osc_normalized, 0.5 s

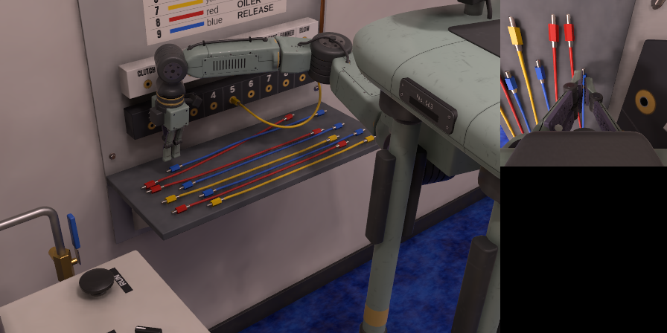R 694 383 865, 13 5 -99, 94 31 14, 2. Base. Camera -605 657 1637, 80 -30 -53, -35 -94 -1

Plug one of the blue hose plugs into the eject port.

[0.066, -0.139, -0.145, 0.000, 0.000, 0.000, 0.68, 0.000, 0.000, 0.000]
